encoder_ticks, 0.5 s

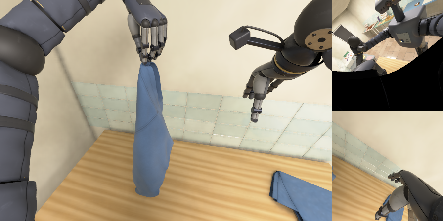R joints 99 29 -59 107 -110 112 -112, 501 -91 1386, 0 0 -100, 100 0 0, 96, tips 15 -12 123, 21 106 124, 4 106 125, -13 107 122, -28 104 102. L joints -54 145 89 61 149 -115 -71, 469 199 1494, 0 0 -100, 53 85 0, 0, tips 18 -36 123, 22 -50 126, 5 -45 125, -12 -47 122, -28 -49 109. Torso joints 860. Base. Head 19 36. Camera 134 28 1588, 77 26 -58, 32 -95 0
3175,2373,1379,3269,799,3323,775,96,15,-12,123,21,106,124,4,106,125,-13,107,122,-28,104,102,1433,3699,3057,2741,3748,744,1235,0,18,-36,123,22,-50,126,5,-45,125,-12,-47,122,-28,-49,109,860,0,0,2048,2261,2452

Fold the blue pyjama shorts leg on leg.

3175,2374,1379,3270,800,3324,775,96,15,-12,123,21,106,124,4,106,125,-13,107,122,-28,104,102,1433,3699,3057,2740,3749,744,1236,0,20,-71,105,18,-27,114,5,-36,119,-12,-47,122,-28,-50,109,860,0,0,2048,2261,2453
